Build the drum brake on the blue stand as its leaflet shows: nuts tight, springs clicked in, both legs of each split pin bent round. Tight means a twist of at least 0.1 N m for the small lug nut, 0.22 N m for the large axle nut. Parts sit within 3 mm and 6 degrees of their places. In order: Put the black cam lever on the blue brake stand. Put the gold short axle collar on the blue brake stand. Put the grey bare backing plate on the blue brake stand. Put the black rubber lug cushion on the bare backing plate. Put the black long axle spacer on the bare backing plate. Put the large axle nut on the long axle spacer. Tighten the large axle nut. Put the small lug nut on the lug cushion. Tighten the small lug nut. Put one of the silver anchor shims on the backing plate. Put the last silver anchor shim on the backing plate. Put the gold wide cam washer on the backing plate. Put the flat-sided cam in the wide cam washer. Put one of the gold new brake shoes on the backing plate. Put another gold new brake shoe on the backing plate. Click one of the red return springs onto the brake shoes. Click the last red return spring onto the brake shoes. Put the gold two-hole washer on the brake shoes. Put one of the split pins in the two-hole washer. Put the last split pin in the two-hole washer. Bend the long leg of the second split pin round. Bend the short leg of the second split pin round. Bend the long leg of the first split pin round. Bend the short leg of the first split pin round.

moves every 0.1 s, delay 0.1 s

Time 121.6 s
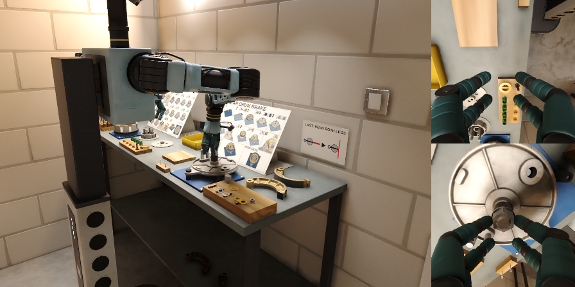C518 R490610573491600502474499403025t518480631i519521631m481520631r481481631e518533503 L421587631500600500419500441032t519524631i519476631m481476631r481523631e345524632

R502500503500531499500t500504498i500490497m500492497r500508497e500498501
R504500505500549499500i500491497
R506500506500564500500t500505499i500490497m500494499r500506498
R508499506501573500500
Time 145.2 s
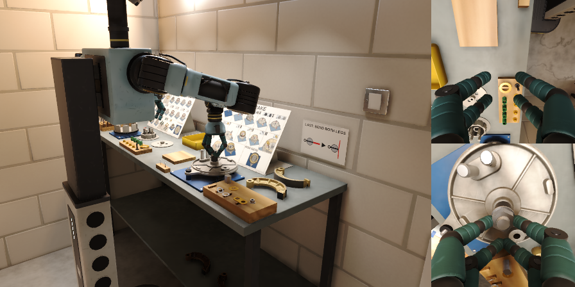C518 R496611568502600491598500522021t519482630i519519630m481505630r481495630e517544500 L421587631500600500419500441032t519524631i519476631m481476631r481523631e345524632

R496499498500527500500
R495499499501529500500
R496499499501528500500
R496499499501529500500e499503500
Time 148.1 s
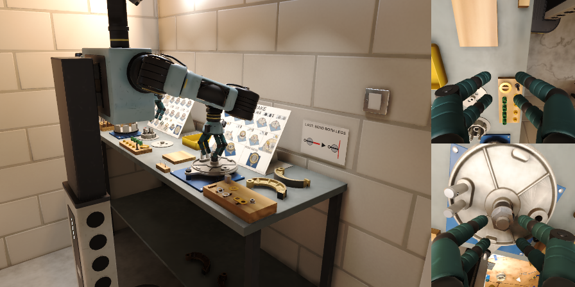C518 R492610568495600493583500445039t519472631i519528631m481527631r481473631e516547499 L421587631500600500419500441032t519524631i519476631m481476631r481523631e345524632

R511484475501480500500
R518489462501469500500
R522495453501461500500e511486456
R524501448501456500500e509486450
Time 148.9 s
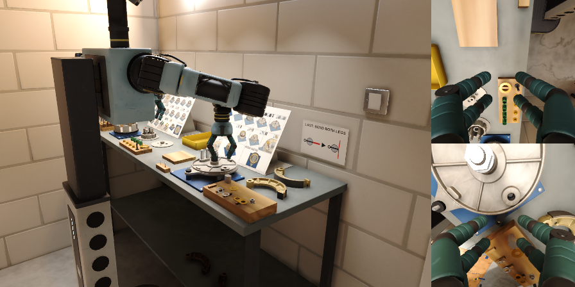C518 R504607545500600495599500514039t519472631i519528631m481527631r481473631e521540471 L421587631500600500419500441032t519524631i519476631m481476631r481523631e345524632

R526507446501453500500
R525507446500453501500
R525507446500453501500
R525506446500454501500
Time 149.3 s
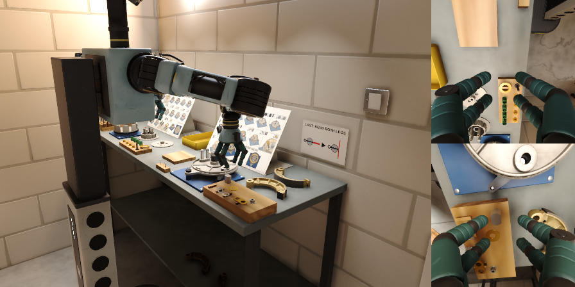C518 R512609528502600497579500561039t519472631i519528631m481527631r481473631e516536453 L421587631500600500419500441032t519524631i519476631m481476631r481523631e345524632

R525506446500454501500
R526506446500453501500
R525507447500453502500
R525508447500453502500
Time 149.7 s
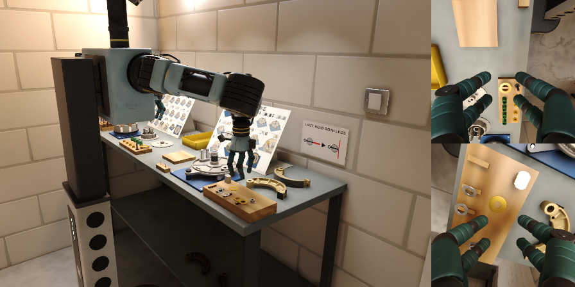C518 R520611511502600499539500592039t519472631i519528631m481527631r481473631e508532438 L421587631500600500419500441032t519524631i519476631m481476631r481523631e345524632

R525510448500454501500
R522514453500459501500
R519517460500465500500
R512514474500477500500
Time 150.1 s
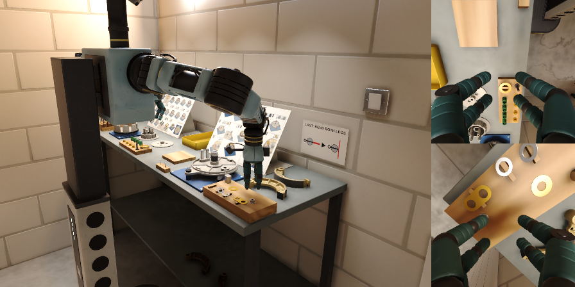C518 R528615496500600500492500600039t519472631i519528631m481527631r481473631e501529430 L421587631500600500419500441032t519524631i519476631m481476631r481523631e345524632

R506508486
hold
hold
hold
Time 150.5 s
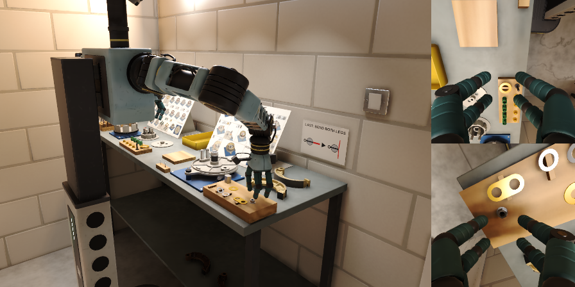C518 R531618491500600500477500597039t519472631i519528631m481527631r481473631e500529429 L421587631499600500419500441032t519524631i519476631m481476631r481523631e345524632

hold
hold
hold
R499500501
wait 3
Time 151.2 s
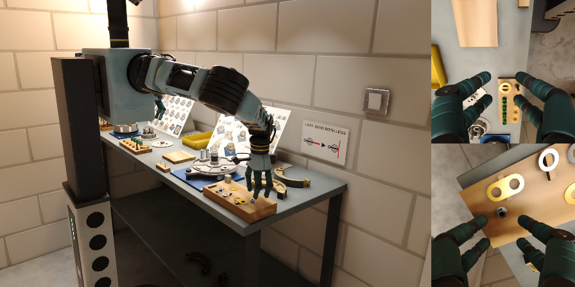C518 R530618491500600500477500597039t519472631i519528631m481527631r481473631e500529429 L421587631499600500419500441032t519524631i519476631m481476631r481523631e345524632

hold
Rt500498501i500502501m500502501r500498501
Rt500489503i500511503m500511503r500488503
Rt500477503i500525503m500525503r500475503
Rt500469500i500532500m500531500r500469500
Rt500473497i500529497m500529497r500471497
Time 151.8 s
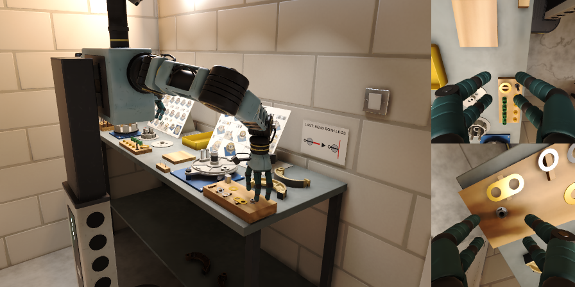C518 R530618491500600500477500597082t519450634i519548634m481548634r481452634e500529429 L421587631499600500419500441032t519524631i519476631m481476631r481523631e345524632

Rm500518497r500482497
hold
Ri500503499
hold
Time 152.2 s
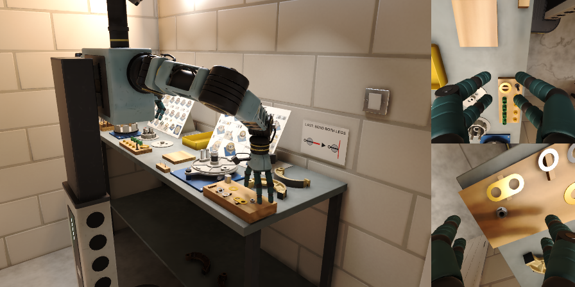C518 R530618491500600500477500597112t519435631i519565631m481566631r481435631e500529429 L421587631499600500419500441032t519524631i519476631m481476631r481523631e345524632

Rt500512500i500488500m500488500r500511500
Rm500488500
Rt500511500i500489500m500489500r500511500
Rt500511499i500490499m500490499r500510499
Rt500512496i500489499m500490499r500510499
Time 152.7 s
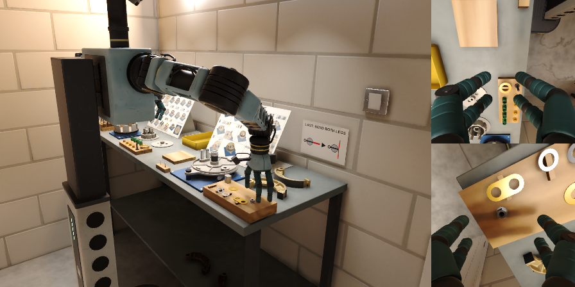C518 R530618491500600500477500597087t519449631i519552631m481552632r481448632e500529429 L421587631499600500419500441032t519524631i519476631m481476631r481523631e345524632

Rt500512491i500489494m500489495r500510495
Rt500518482i500487487m500488488r500512488
Rt500515484i500484482m500483482r500517482
Rt500511488i500486485m500486484r500515484
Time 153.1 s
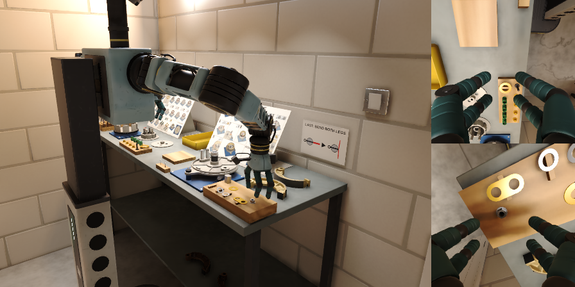C518 R530618491500600500477500597045t519472613i519533618m481533619r481466619e500529429 L421587631499600500419500441032t519524631i519476631m481476631r481523631e345524632

Rt500508494i500490489m500489488r500511488
Rt500509497i500491493m500491493r500509493
Rt500509499i500492497m500492497r500508497
Ri500491498m500491498r500509498
